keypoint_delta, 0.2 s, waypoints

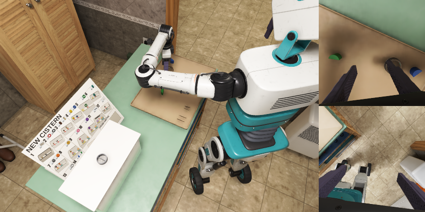R 591 670 875, 0 100 0, 98 0 21, 128. L 30 932 896, 1 100 -1, -10 1 100, 75. Base. Camera 1849, 0 83 55, 100 0 0

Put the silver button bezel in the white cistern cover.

R500500500500500500500500500 L521513544494499501502501502 B500500500
